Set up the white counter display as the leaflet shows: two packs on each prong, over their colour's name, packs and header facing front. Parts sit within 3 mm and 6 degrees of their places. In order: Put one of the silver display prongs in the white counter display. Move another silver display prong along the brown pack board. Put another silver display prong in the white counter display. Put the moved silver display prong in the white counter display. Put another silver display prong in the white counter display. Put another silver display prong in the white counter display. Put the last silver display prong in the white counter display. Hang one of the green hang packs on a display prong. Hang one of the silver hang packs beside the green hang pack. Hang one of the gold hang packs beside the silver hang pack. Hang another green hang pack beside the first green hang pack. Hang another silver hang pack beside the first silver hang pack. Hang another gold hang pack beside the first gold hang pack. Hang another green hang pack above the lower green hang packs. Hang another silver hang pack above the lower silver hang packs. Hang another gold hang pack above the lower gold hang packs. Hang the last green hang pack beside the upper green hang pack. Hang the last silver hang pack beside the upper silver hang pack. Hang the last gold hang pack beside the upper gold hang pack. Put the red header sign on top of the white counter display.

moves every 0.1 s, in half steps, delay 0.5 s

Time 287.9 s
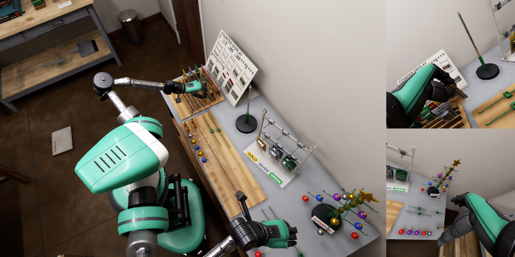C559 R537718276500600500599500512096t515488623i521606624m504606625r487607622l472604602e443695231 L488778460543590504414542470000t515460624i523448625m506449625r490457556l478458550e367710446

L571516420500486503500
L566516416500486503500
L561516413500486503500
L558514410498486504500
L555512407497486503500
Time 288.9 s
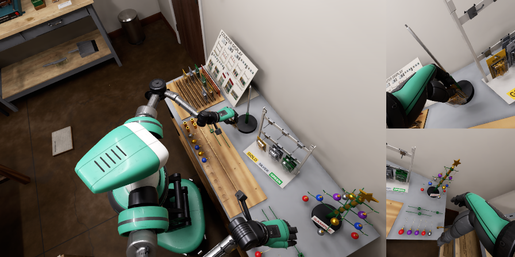C559 R537718276500600500599500512096t515488623i521606624m504606625r487607622l472604602e443695231 L525787419536593510422536449000t515460624i523448625m506449625r490457556l478458550e427758462

L556510423e570516423
L556506445500498497500e552506438
L552504471500498497500e534500457
L541502491500498497500e521496475
L527500505
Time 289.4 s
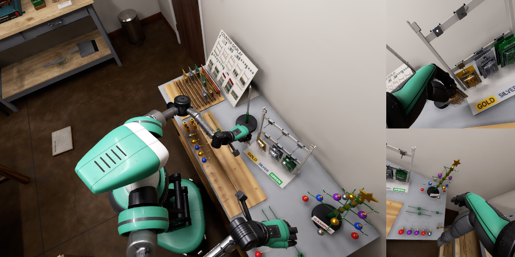C559 R537718276500600500599501512096t515488623i521606624m504606625r487607622l472604602e443695231 L539790393533593514426535443000t515460624i523448625m506449625r490457556l478458550e455770442

L514500509
hold
hold
hold
hold
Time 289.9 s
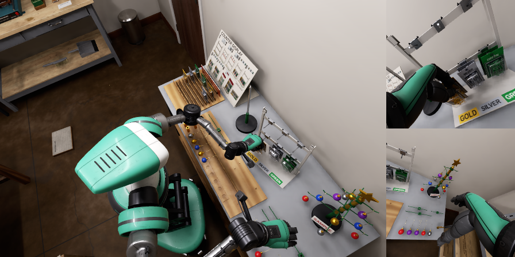C559 R537718276499600500599501512096t515488623i521606624m504606625r487607622l472604602e443695231 L551792385534593515427536441000t515460624i523448625m506449625r490457556l478458550e464771431

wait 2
L507500507501498501500
L514500512501496504500
L515500513
L514498512
L512500510
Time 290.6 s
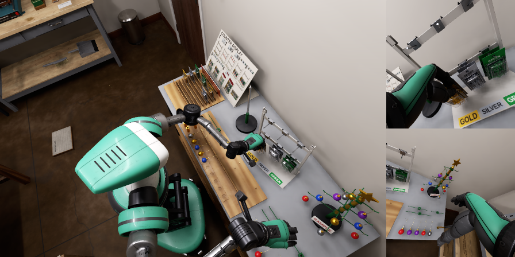C559 R537718276499600500599501512096t515488623i521606624m504606625r487607622l472604602e443695231 L552791386534593515427536442000t515460624i523448625m506449625r490457556l478458550e464771431

L510500507
L507500507499500501500
L505500506497500503500
L504502504496500504500
L506502503494500505500
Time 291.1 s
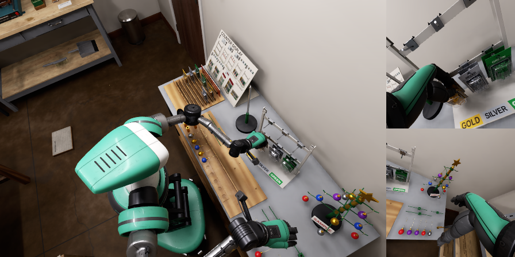C559 R537718276499600500599501512096t515488623i521606624m504606625r487607622l472604602e443695231 L556792389532593516428535440000t515460624i523448625m506449625r490457556l478458550e465770430

L506502503494494505500
L503502503496490504500
hold
L500500500501498501500
hold
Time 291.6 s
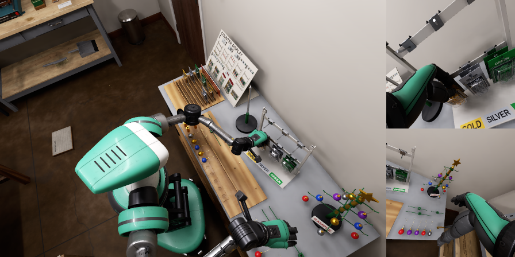C559 R537718276499600500599501512096t515488623i521606624m504606625r487607622l472604602e443695231 L557792391530595513427532440000t515460624i523448625m506449625r490457556l478458550e465770430

hold
hold
Lt500506500i500501500m500501500l501500500
Lt500508501i500501500m500501500
Lt501510501i500499500m500499500
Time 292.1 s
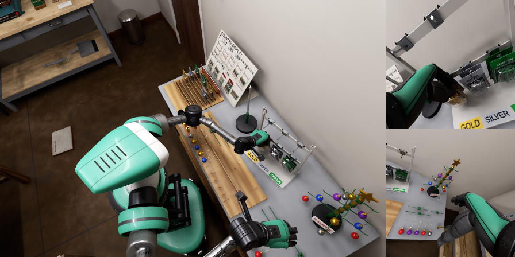C559 R537718276499600500599501512096t515488623i521606624m504606625r487607622l472604602e443695231 L558793391526596513429528436000t515460624i523448625m506449625r490457556l478458550e466769428

Lt500512502i500499500
Lt499510501m500499500
Lt497510500
Lt497508500m500501500
Lt498508499
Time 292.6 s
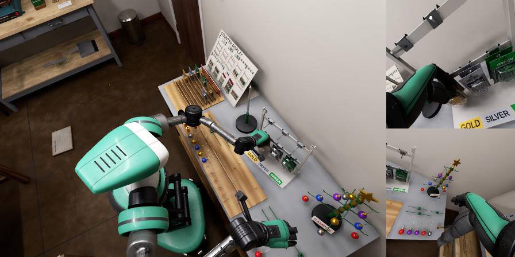C559 R537718276499600500599501512096t515488623i521606624m504606625r487607622l472604602e443695231 L558793391526596513429528436003t515468625i523449625m506449625r490457556l479458551e466769428

Lt499508499
hold
hold
Lt500501500
L497498500
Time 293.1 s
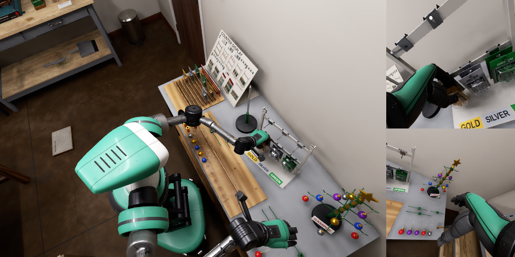C559 R537718276499600500599501512096t515488623i521606624m504606625r487607622l472604602e443695231 L558793391526596513429528436018t513481625i523448625m506449625r490457556l479458551e466769428

L497492500t500499500
L500484500t500499500
L500472500
L499466499
L497474497
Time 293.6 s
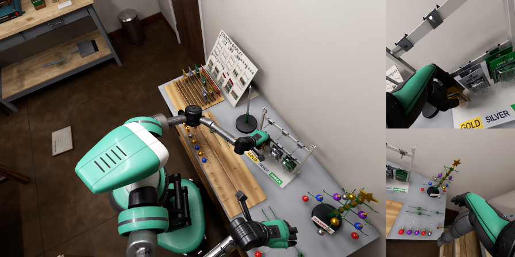C559 R537718276499600500599501512096t515488623i521606624m504606625r487607622l472604602e443695231 L558793391526596513429528436024t512488624i523448625m506449625r490457556l479458551e466769428

hold
L499500501
hold
hold
hold
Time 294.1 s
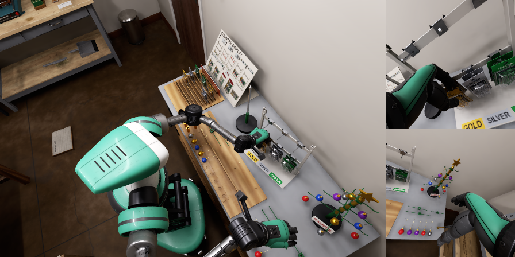C559 R537718276499600500599501512096t515488623i521606624m504606625r487607622l472604602e443695231 L558787391527596513429528436023t512487625i523448625m506449625r490457556l479458551e467767428

L497496500501500499500t503487500i501484501m501483500r500503510l501503508
L492494500504500496500t503493500i501477501m500480500
L486496500509500495500t502498500i500482500m500479500
L484502498510502496500i500489499m500487500l500500503e495496510
L484504498511502495500
L484506501511502495500i500497500
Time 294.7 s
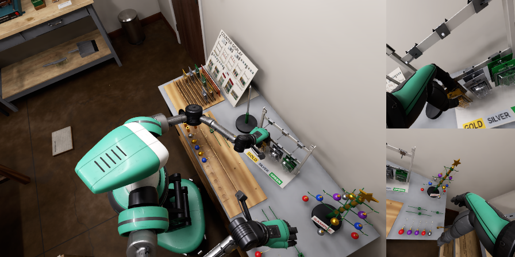C559 R537718276499600500599501512096t515488623i521606624m504606625r487607622l472604602e443695231 L557787391527596513429528436023t512487625i523448625m506449625r490457556l479458551e467767428

L483510499511502495500
L483512499510502493500
L484514501510502493500
L486514502509500495500
L492512500509500495500
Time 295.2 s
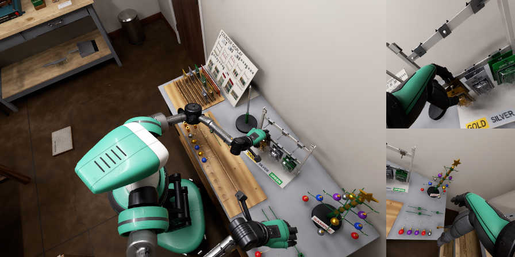C559 R537718276500600500599501512096t515488623i521606624m504606625r487607622l472604602e443695231 L554786391532593521430537439043t514482625i524424625m506424625r490460566l479461559e466767431

L497510500507500493500
L501510501506500495500
L503510503506500495500
L506508503
L507506504
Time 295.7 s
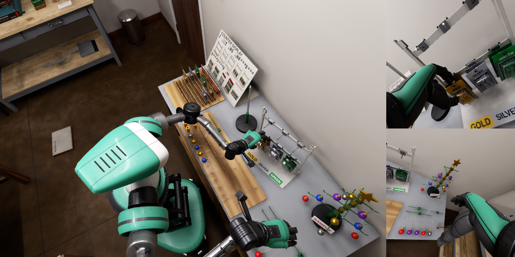C559 R537718276499600500599501512096t515488623i521606624m504606625r487607622l472604602e443695231 L550790391538588529432548445044t514483625i524424625m506423625r490460566l479461560e464769432

L505502506
L505502506
L505500506
L504498504
L503498503
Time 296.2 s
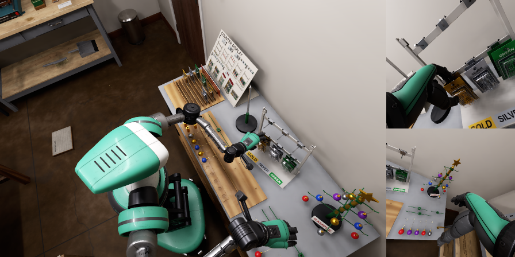C559 R537718276499600500599501512096t515488623i521606624m504606625r487607622l472604602e443695231 L551792392541585533434553447044t514483625i524424625m506423625r490460566l479461560e463771432

hold
hold
hold
L499498499
L496494496
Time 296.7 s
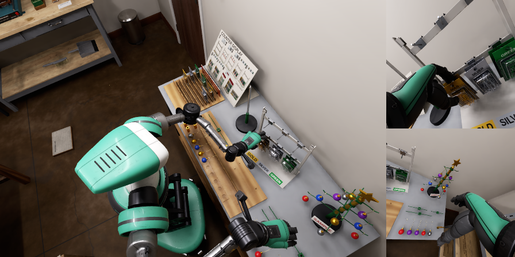C559 R537718276499600500599501512096t515488623i521606624m504606625r487607622l472604602e443695231 L552793393541585533434552447044t514483625i524424625m506423625r490460566l479461560e463770432

L489488491
L483484488
L477488481
L472496476
L479506484e501500499
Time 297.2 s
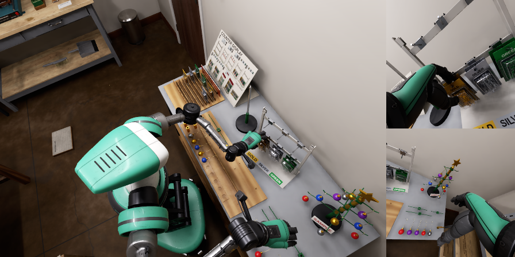C559 R537718276499600500599501512096t515488623i521606624m504606625r487607622l472604602e443695231 L552792393541585533434552447044t514483625i524424625m506423625r490460566l479461560e463770432

L492510494
L501510501
L507510504
L508506506
L505502506
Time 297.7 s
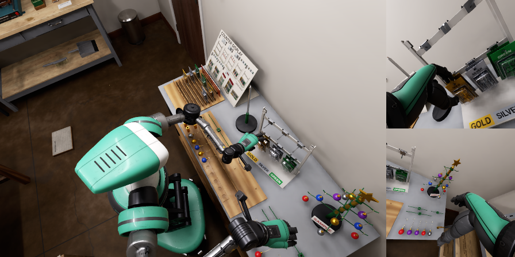C559 R537718276499600500599501512096t515488623i521606624m504606625r487607622l472604602e443695231 L547790389541585533434553447044t514483625i524424625m506423625r490460566l479461560e463771432

L504500504
L504500504
hold
hold
hold
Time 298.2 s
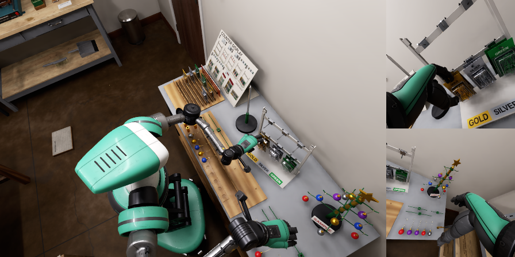C559 R537718276499600500599501512096t515488623i521606624m504606625r487607622l472604602e443695231 L548792389541585533434552447044t514483625i524424625m506423625r490460566l479461560e463771432

L500498500
L499496499
L494494497
L488488490
L483482488
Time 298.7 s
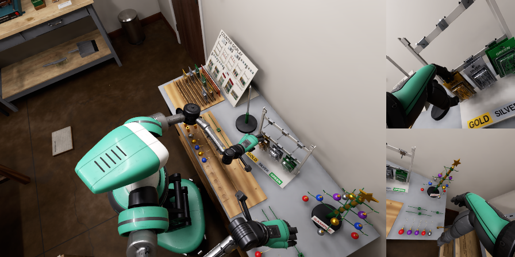C559 R537718276499600500599501512096t515488623i521606624m504606625r487607622l472604602e443695231 L548793390541585533434552447044t514483625i524424625m506423625r490460566l479461560e463771432

L488486490
hold
hold
hold
L493494496t501493500i500506500m500506500
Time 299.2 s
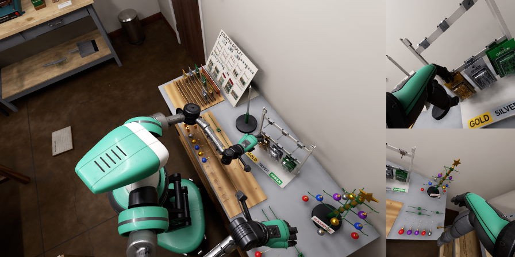C559 R537718276499600500599501512096t515488623i521606624m504606625r487607622l472604602e443695231 L547791389541585533434552447044t514483625i524424625m506423625r490460566l479461560e463771432

L482488495t501487500i500511500m500511500
L467482506499502501500t500488500i500512500m500512500
L455480523497502503500t500497499i500502499m500502499
L446484551497504503500t500492498i499504499m500504499r500500498l500500498e456488561
L444490577496504504500t500501500i500501500m500501500r499500500l499500500e434480579
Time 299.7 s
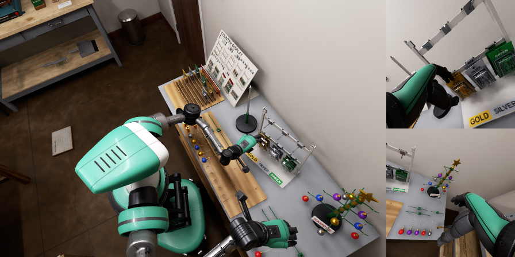C559 R537718276499600500599501512096t515488623i521606624m504606625r487607622l472604602e443695231 L545789388541585533434552447041t515481625i524425626m506424625r490460566l479461560e464771431

L445494593494504505500t500496499i500504500m500504500r500500499l500500499e415476585
L446494597494504505500t501493498i500505499m500505499r500499498l500499498e404468582
L447498599494504505500t500500501i500501500m500501500r500500501l501500501e393456576
L450498599494506505500t500500501m500501500r500500501l500500501e385440567
L450498599494506505500t500496499i499502500m500502499r500500499l500500499
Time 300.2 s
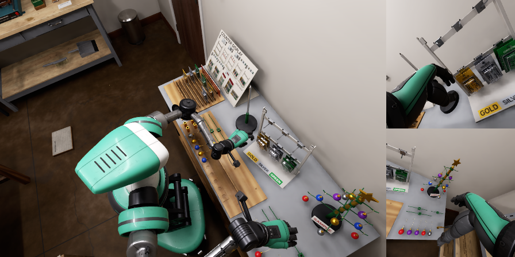C559 R537718276499600500599501512096t515488623i521606624m504606625r487607622l472604602e443695231 L533785397540587529431550447017t515468624i523436625m506435625r490460565l479461559e454768444

L450498599493506507500t500502500i500499500m500499500r500500501l500500501
L451498600493506507500m500499501r500500501
L453498602494504505500
L453498602494504505500
L453500602493506507500
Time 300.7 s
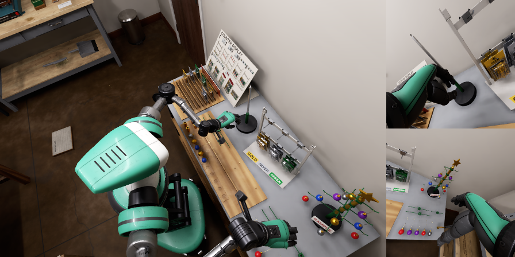C559 R537718276499600500599501512096t515488623i521606624m504606625r487607622l472604602e443695231 L518785427537590522426543448010t516464623i523439625m506439624r490460565l478461558e424755464

L453500602493506507500
L453500602491506505500
L453500602491506505500
L453498602494506505500e461454470
L453500602494506505500
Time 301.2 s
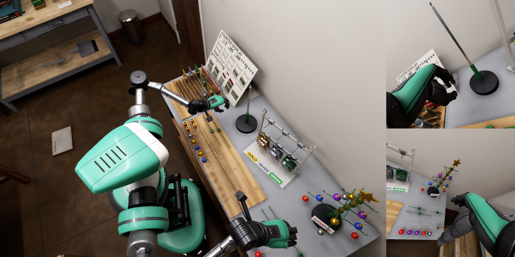C559 R537718276499600500599501512096t515488623i521606624m504606625r487607622l472604602e443695231 L505785455532594514421535450016t515469624i524437625m506438625r490460566l479461560e393730465

L456500596493506504500
L466498575496504504500
L479498550497504503500e543430479
L482496545499500501500e522470491
L482496545499500501500e477534511
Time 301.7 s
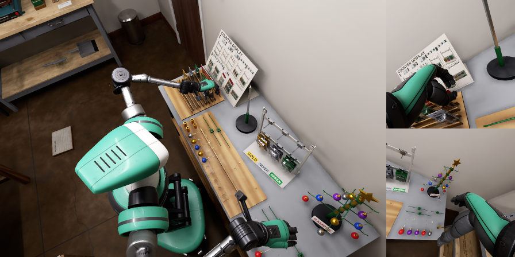C559 R537718276500600500599500512096t515488623i521606624m504606625r487607622l472604602e443695231 L493786480528596507416528453016t515469624i524437625m506438625r490460566l479461560e380715456

L479500545496502501500e455570520
L470502564494504503500e461584523
L459506585496506504500
L459508588496506504500
L460510584497506503500
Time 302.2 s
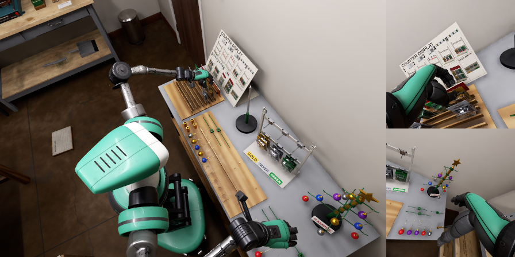C559 R538718276499600500599501512096t515488623i521606624m504606625r487607622l472604602e443695231 L486785496525597504415524453016t515469624i524437625m506438625r490460566l479461560e383706453

L468512571498504504500
L474516554498502504500
L483516535
L492514518500502500500
L497510506
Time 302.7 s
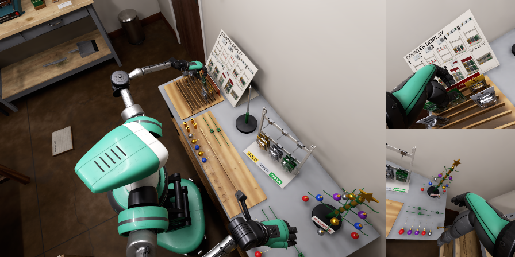C559 R537718276499600500599501512096t515488623i521606624m504606625r487607622l472604602e443695231 L477787516523597498412520456016t515469624i524437625m506438625r490460566l479461560e378727459

L499502501501500501500
hold
hold
hold
L507504502
